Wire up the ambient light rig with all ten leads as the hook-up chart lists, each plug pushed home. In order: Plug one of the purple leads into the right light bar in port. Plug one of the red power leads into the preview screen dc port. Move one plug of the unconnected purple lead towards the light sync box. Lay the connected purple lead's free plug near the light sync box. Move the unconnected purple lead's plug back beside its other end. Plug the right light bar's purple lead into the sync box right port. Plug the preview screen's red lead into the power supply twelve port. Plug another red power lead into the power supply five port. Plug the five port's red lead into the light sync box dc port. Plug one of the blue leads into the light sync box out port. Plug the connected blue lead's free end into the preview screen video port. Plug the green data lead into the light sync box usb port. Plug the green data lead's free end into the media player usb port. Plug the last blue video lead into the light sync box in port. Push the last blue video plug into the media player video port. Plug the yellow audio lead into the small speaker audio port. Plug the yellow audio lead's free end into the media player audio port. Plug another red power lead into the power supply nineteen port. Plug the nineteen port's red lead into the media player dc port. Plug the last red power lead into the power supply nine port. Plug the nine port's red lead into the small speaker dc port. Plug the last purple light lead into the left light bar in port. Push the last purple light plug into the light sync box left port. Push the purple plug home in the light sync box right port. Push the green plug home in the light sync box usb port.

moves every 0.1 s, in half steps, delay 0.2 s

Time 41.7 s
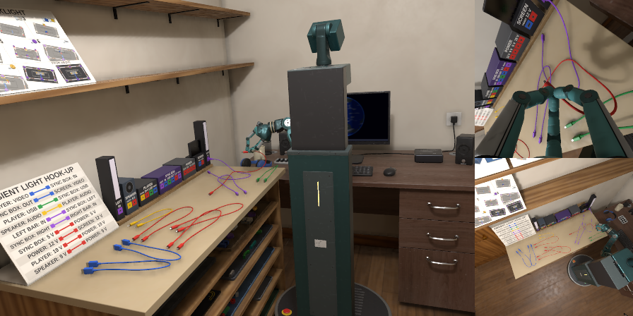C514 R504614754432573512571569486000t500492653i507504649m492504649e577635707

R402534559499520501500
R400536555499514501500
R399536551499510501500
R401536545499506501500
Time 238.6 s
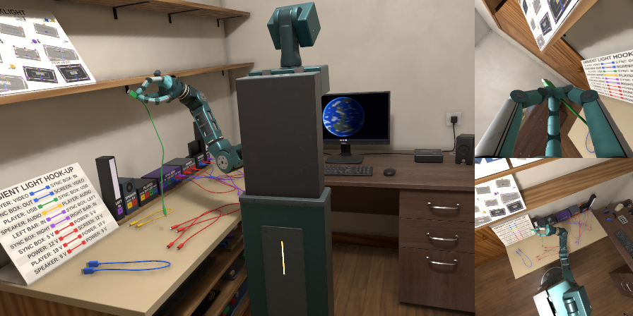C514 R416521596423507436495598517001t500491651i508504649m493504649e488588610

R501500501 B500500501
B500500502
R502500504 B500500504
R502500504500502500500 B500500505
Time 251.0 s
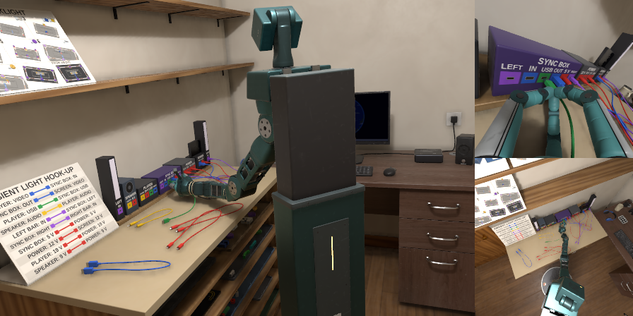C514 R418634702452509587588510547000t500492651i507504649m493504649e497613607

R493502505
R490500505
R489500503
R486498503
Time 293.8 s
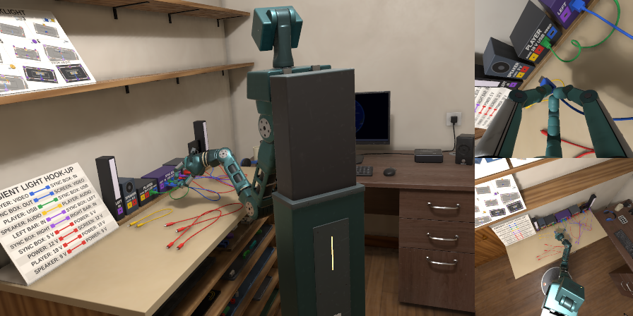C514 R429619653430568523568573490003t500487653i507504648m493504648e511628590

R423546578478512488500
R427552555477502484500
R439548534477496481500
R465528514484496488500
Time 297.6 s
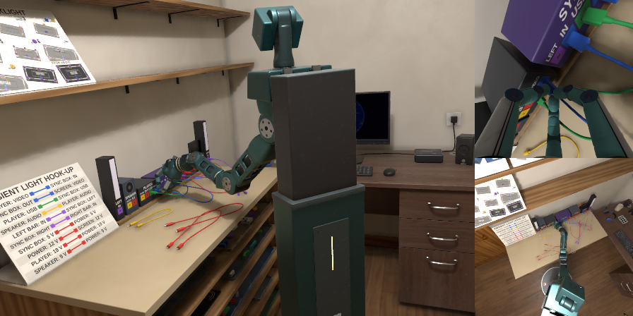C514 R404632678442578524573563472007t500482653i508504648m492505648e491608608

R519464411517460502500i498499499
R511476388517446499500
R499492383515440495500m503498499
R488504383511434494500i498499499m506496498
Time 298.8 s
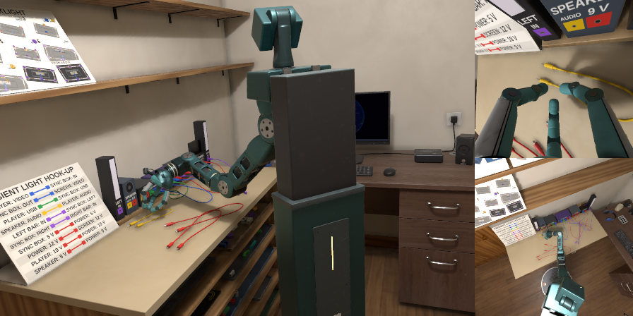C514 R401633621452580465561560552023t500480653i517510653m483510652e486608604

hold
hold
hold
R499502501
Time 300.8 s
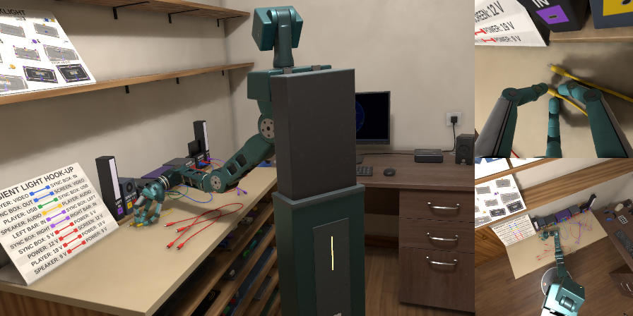C514 R395643614455580460558560554017t500480653i513507652m487508652e480604603

R500500500i494497497
Ri494497497m505497498
Ri494497497
hold
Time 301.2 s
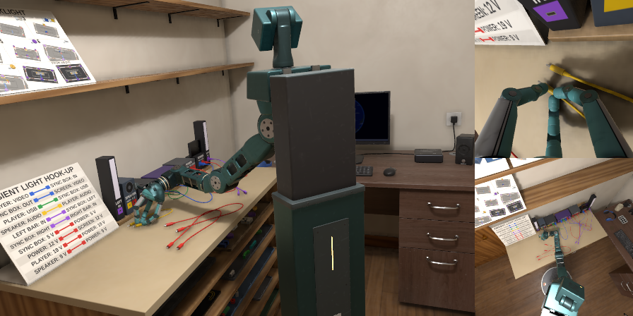C514 R395644614456580460559560554008t500480653i507504649m492504649e480604603

hold
hold
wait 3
R501498499
hold
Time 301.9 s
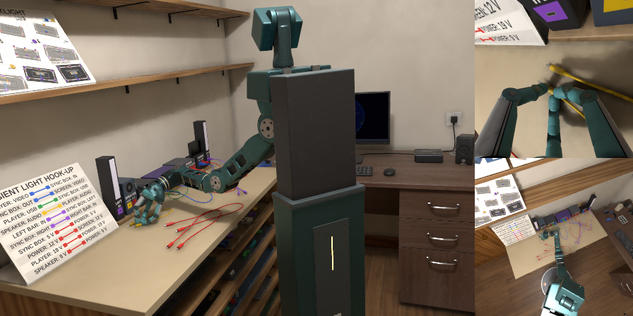C514 R395644614456580460559560554008t500480653i507504649m492505649e480604603

R500500500
hold
R500498500
R500490500
R503478500
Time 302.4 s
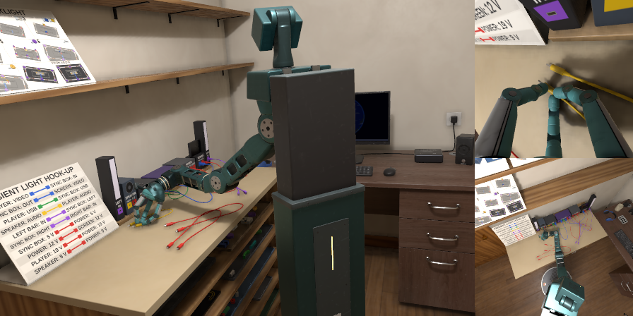C514 R395644614456580460559560554008t500480653i507504649m492504649e480604603

R503456500
R501440499
R500456500
hold
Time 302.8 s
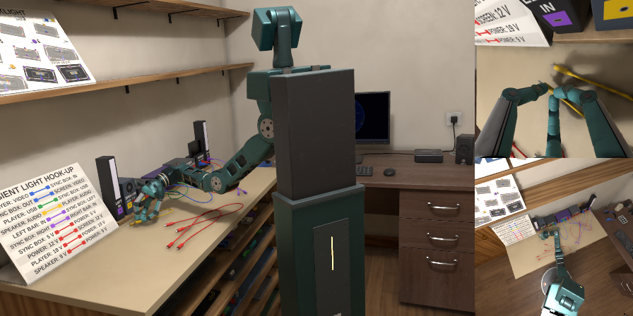C514 R395639614456580460559560554008t500480653i507504649m492504649e481605603

hold
hold
Rt500510499i485492489m515491489
hold
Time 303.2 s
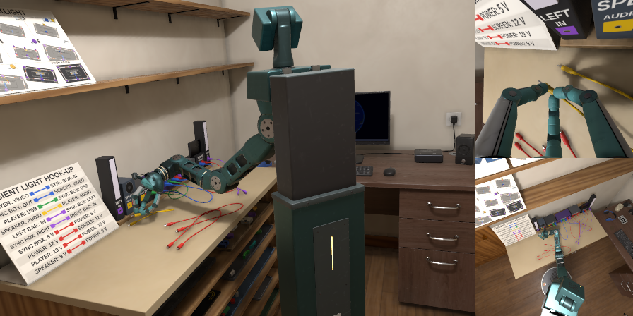C514 R395633614456580460559560554008t500480653i507504649m492504649e480605603

hold
Rt500509499
Rt500510499m514492490
Rt500511498
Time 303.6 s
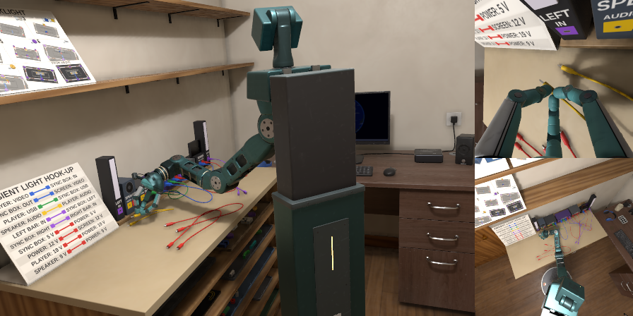C514 R395633614456580460559560554003t500487653i507504649m493504649e480604603

Rt500510496
hold
hold
R507462510515502516500
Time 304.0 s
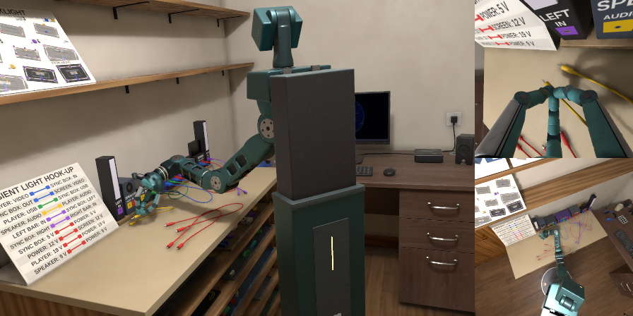C514 R395633614456580460559560554001t500491654i507504649m493504649e480604603

R519422520531506534500t500497497
R532400533537510540500t500493497
R539398544535514535500t500492497
R538410559527526527500
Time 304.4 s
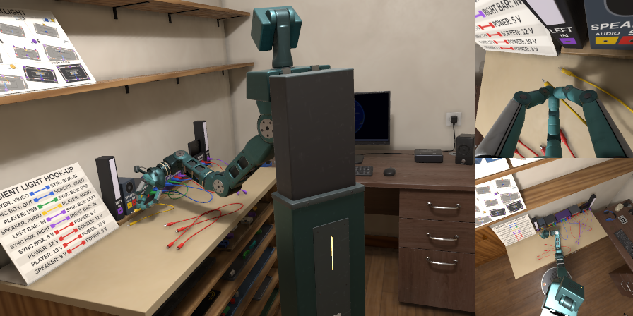C514 R397625616445578470553560560001t500491653i507504649m493504649e484609601

R537428569515538522500t500501501
R538444571504548517500t500505502
R541454565496552516500
R539464561491552516500
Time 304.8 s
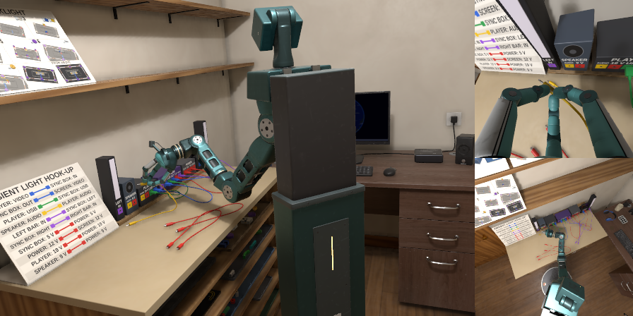C514 R404606629426568497552559562005t500484651i507504649m493504649e492615601

R538476559486550515500t500506500
R539492561481550515500t500509499
R536510558478548515500t500511498
R530540541474546514500t500511496
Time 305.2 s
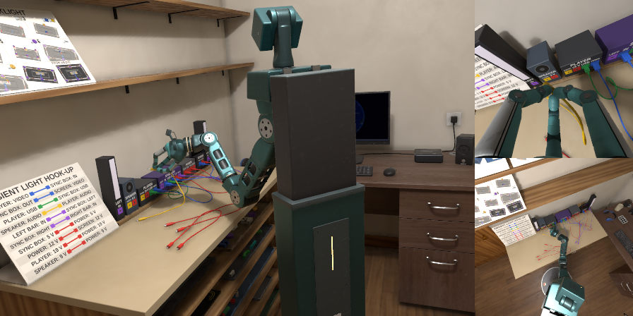C514 R413597644423560522564568535003t500487653i507504649m493504649e499619599

R521570522468542511500t500510494
R499596501464536510500t500507493
R475610488463530507500
R444602490470520500500
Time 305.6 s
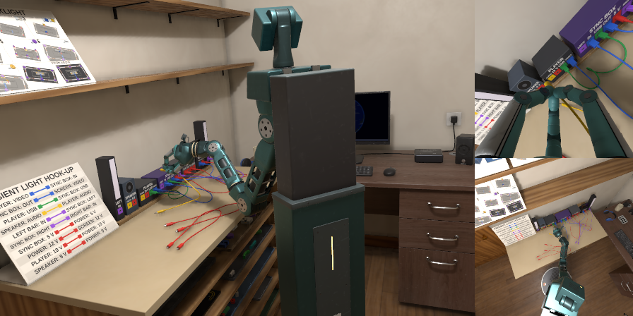C514 R420605653427559536562578498000t500492654i507504649m493504649e505626591

R422584496476508494500
R417560502481500491500t500497502
R425540504487494488500
R456518503494494492500
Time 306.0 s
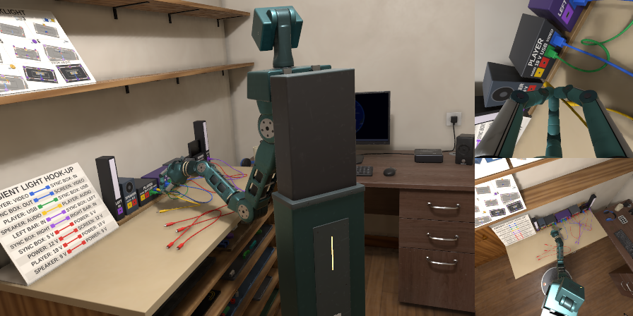C514 R409626652432566532559575471000t500492651i507504649m493504649e502627586

R486504501t500498501
Rt500498501
R501498499500500500500
hold
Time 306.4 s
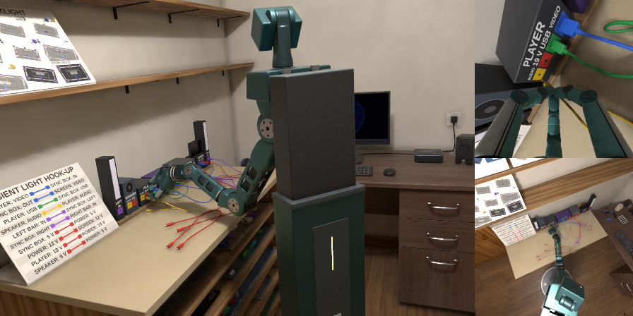C514 R399632652435572525564570468001t500490652i507504649m493504649e495622590

hold
R496496466500498494500
R490492434500496489500
R479494426501496487500
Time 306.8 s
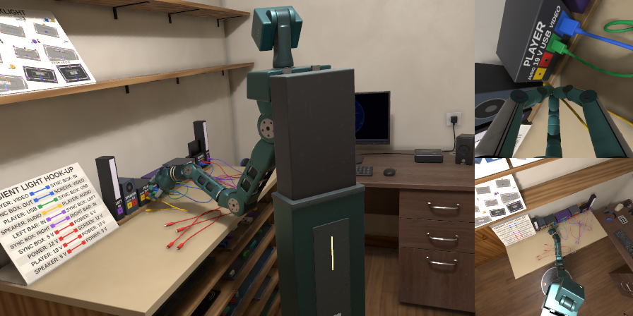C514 R399632652435572525564570468002t500489653i507504649m493504649e495622590

R468498435500496489500
R464502448498496490500
R467502462498496490500
R481502477
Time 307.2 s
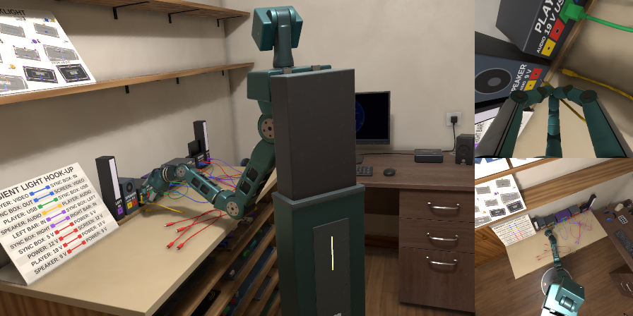C514 R395631638441577524571564470002t500489653i507504649m493504649e492623584

hold
hold
hold
hold
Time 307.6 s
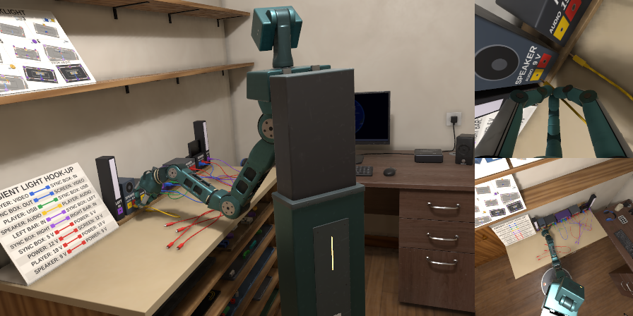C514 R391632632444580522574560470002t500489653i507504649m493504649e489622583

R497498503500502506500
R495498506500504508500
R493500507
R490500507
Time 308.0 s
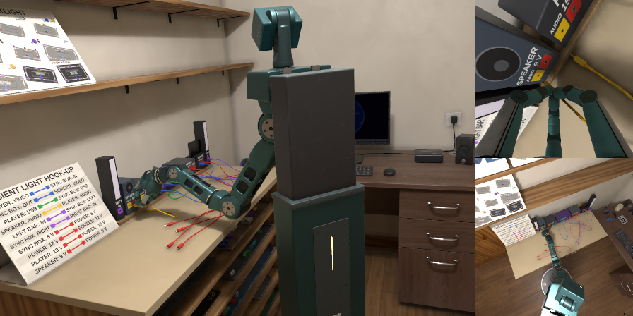C514 R390632633442578523572562470002t500489653i507504649m493504649e489622583

R489498506
R490498505
R490500505
R486500506t500502499
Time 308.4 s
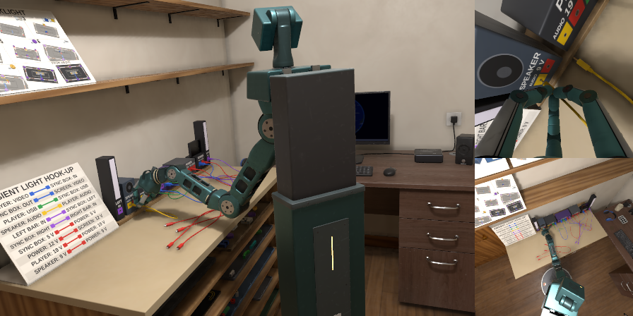C514 R389632634441578523571563469002t500489653i507504649m493504649e488621583

R483498506t500503498
R479498508t500504498
R476498508t500504499
R496502502500500500500
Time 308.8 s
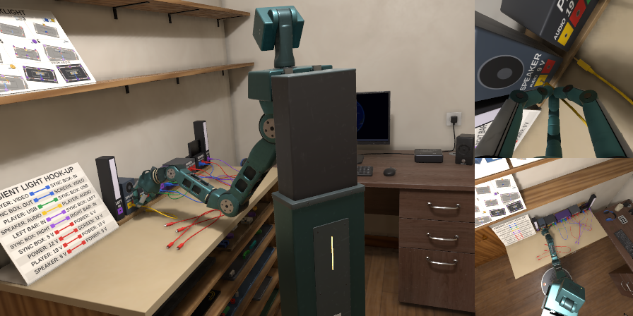C514 R388632634442578523572562469002t500490652i507504649m492505649e487620584

R499500501501500501500t500501501
R496506502t500497501
R496500502t500496501
Rt500495501
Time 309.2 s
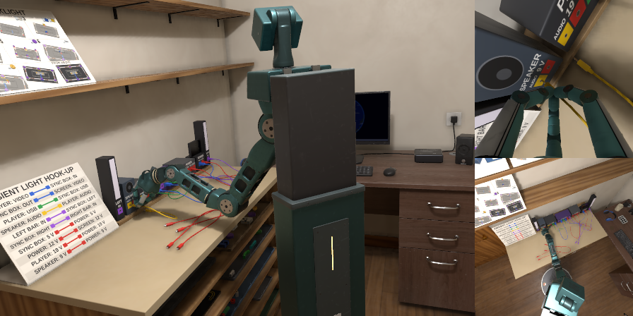C514 R388632634442578523572562469001t500491652i508505649m492505649e487620584

Rt500495501
R496498502500500503500t500499500
R500498500t500503499
R504498498
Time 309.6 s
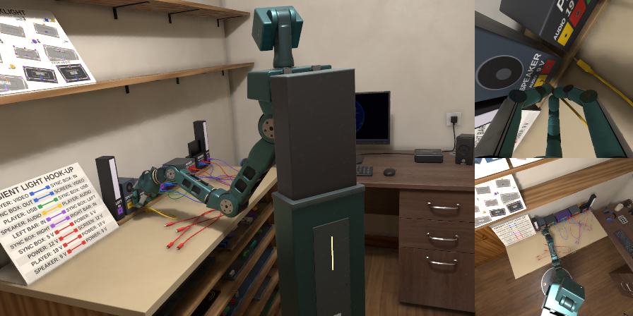C514 R388632634442578523572562469005t500486653i508504649m492505649e487620584

R504500498501496501500
R503500500501494501500
R499498501
R493500502499498501500
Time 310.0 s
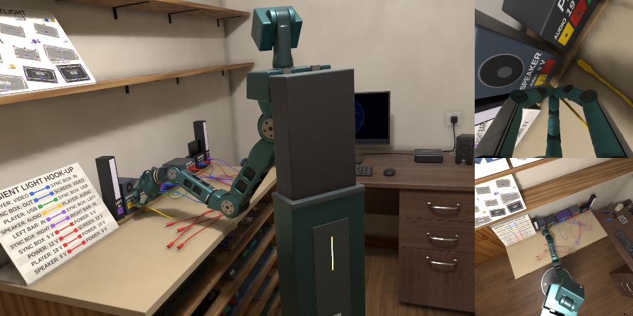C514 R389632634440577522571564471003t500489652i508504649m492504649e488621584

R489500503
R487498505
R483498506t500501500
R479498508
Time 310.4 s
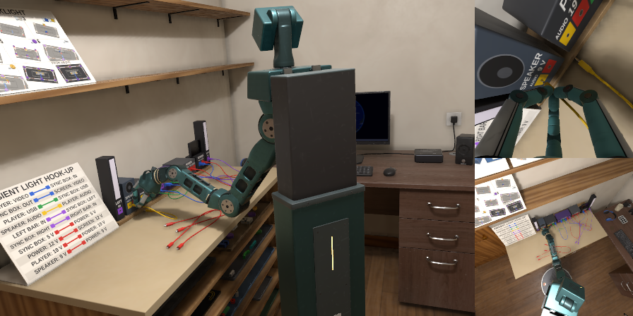C514 R388632634440577521572564471003t500489652i508504649m492505649e488621584

R497500500500500500500t500502500
hold
hold
Rt500501500
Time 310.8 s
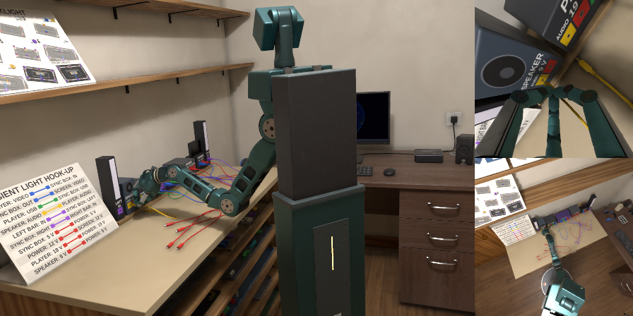C514 R388632634440577521572563471002t500490653i507504649m492504649e488620585

hold
Rt500500499
hold
hold
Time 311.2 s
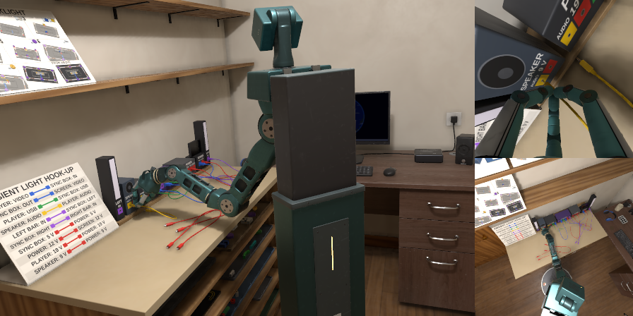C514 R388632634440577521572563472002t500490653i507504649m492504649e488620585

Rt500500499
hold
R499496501501500501500
R496496502
R492498503
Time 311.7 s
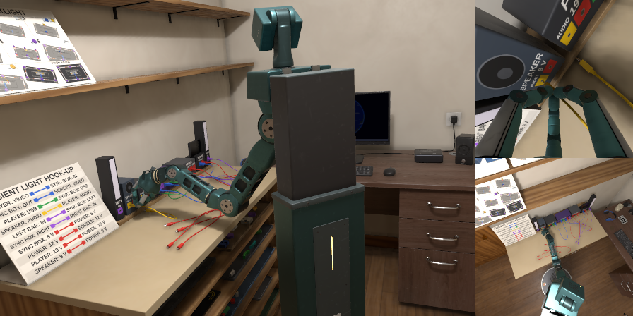C514 R388632634440577521572563471002t500490652i507504649m492504649e488620585

R490500505
R489498506
R489498506
R486496506
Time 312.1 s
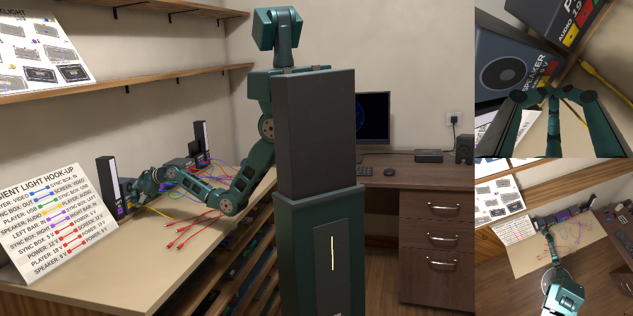C514 R387632635440577521572564472002t500490651i507504649m492504649e487620585

R485498508
R482498508
R482500508
R485500508
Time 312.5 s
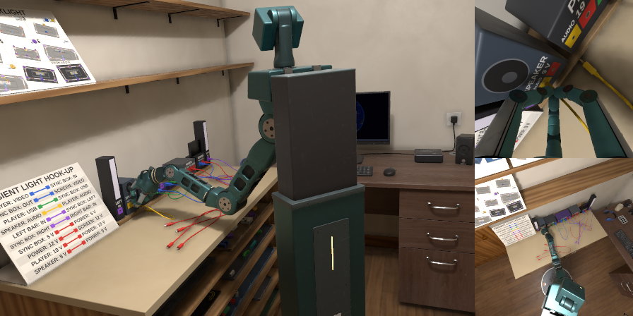C514 R386632635440578521572563472002t500490651i507504649m492504649e486619586

hold
hold
hold
Rt500492501i510506504m491505504
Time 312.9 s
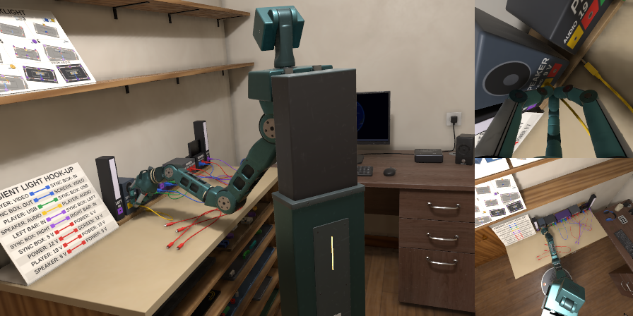C514 R385632635441578521572563472002t500490651i507504649m492505649e485618586

Rt500491501i512507504m489507504
Ri514508505m487507505
Ri506504502m491505503
R501496499t500495502i500500501m498501501
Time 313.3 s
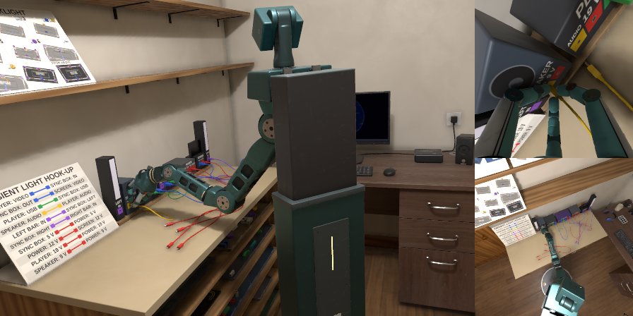C514 R383631636440577521572564472017t500485651i515509652m485509652e485618586

R508484497t500495502i497498499m503498499
R524470495503500503500t500495502
R551456498507500510500
R570460510512502511500t500501500
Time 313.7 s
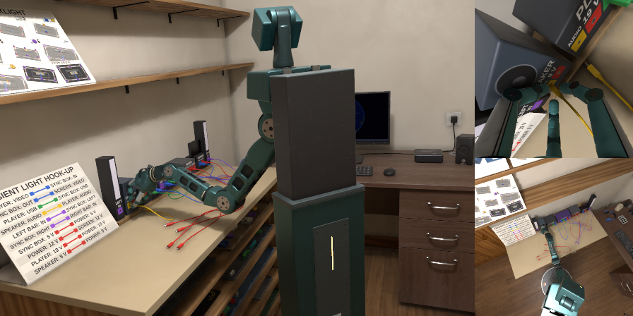C514 R385629636439577522571564472024t500481653i517510653m481511653e485618586

R572494534506504503500
R556532549498506493500
R531560543492504485500
R511562526489502485500
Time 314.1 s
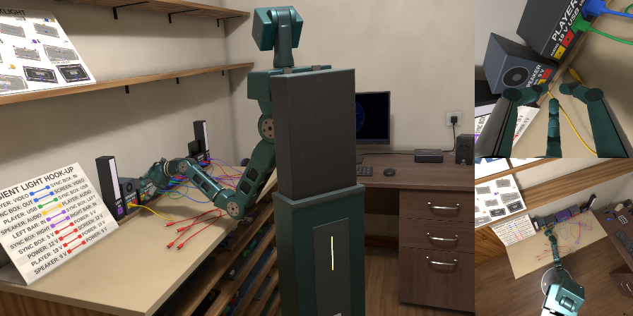C514 R399624640437573527568569474022t500481653i517510652m483510653e493623585

R502532513494502492500
R501506501
R501498499
hold
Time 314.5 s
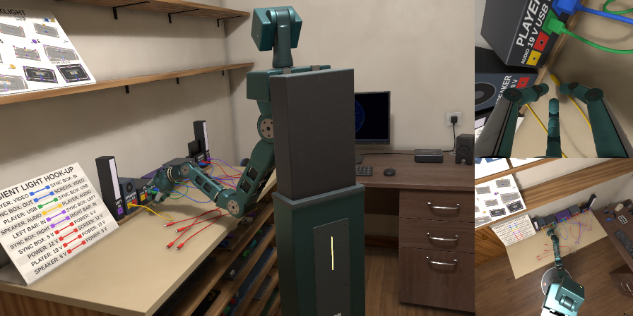C514 R401634645444579524573561469022t500481653i517510652m483510653e495623587

R494506503
R482522508499502499500
R475534510499504499500
R482540508
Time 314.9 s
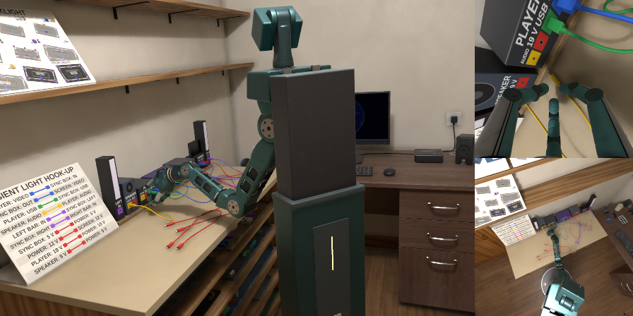C514 R400635646444579524573561469022t500481653i517510652m483510653e494623587

R490536505501502499500
R496522502
R500510500
hold
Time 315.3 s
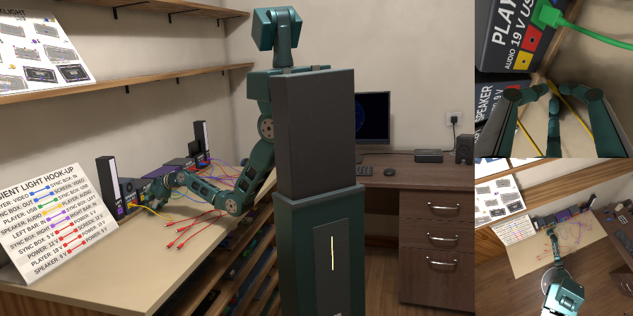C514 R397643647445580525573560468021t500481653i516510652m484509652e493622588

R500508500
R500508500499500499500
hold
Ri489494497m511493497
Ri485491492m515491492
Ri488493494m512493493
Ri492496495m508495494
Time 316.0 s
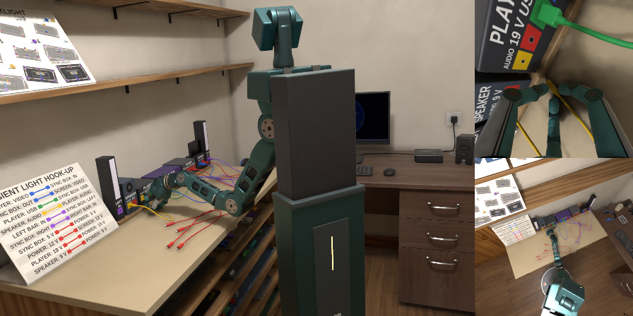C514 R397643647445580525573560468018t500481653i514508652m486508652e492622587

hold
Rm507496496
hold
Ri494497496
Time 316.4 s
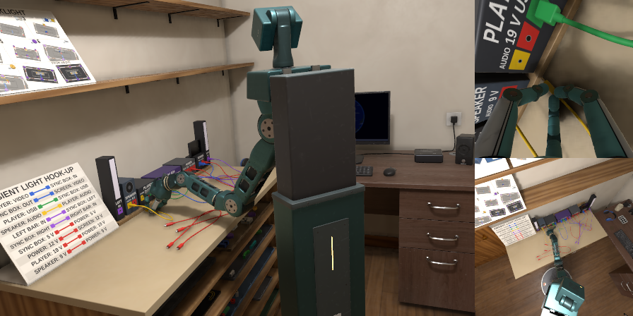C514 R397644647445580525573560467009t500481653i508505649m492505649e493622587

hold
hold
R506490500
R510480498
R516468501503498506500
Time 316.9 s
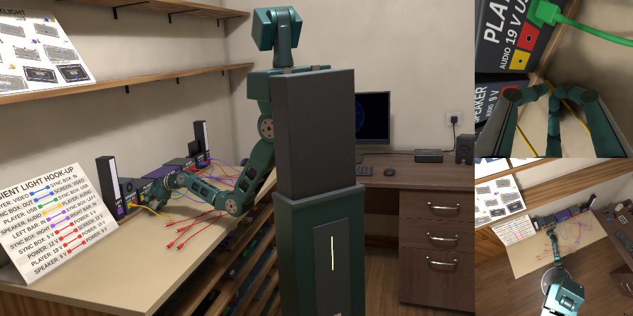C514 R397644647445580525573560467009t500481653i509505649m492505649e493622587

R519458506505496513500
R518458519505496515500
R515462531508496515500
R508476527506496511500
